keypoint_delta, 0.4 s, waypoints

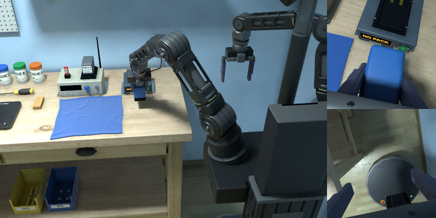R 322 781 1366, 0 100 0, 100 0 8, 110. L -127 899 1477, -6 87 48, 99 0 14, 55. Camera 994, 0 57 82, 100 1 0

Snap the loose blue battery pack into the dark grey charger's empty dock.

R500500500499500501499501501 L484458584498501496517501505
